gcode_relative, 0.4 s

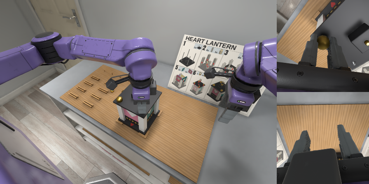R 543 -348 191, 0 0 -100, -98 -18 0, 56. L 416 -99 189, 0 0 -100, 84 54 0, 23. Base. Camera 173 -265 580, 55 41 -73, 55 -83 -5

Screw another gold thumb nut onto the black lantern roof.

T2 G91 G1 X-0.1 Y0.4 Z-9.6 A0.0 B0.0 C0.0 S0.0
